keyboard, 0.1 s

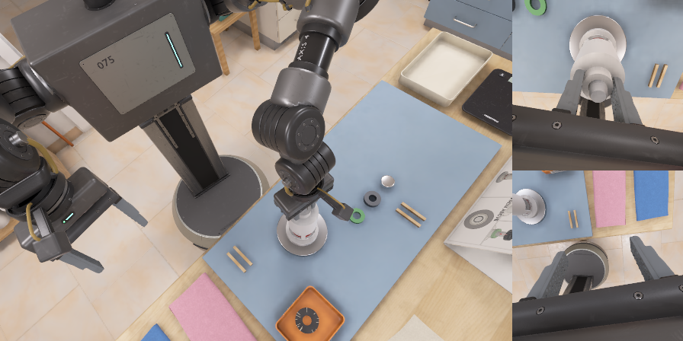R -271 438 116, 20 96 -17, -64 0 -77, 80. L 24 642 229, 0 100 0, -82 0 -58, 35. Base. Camera 840, -11 88 45, 99 12 0

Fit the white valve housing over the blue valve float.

L> f3 x6
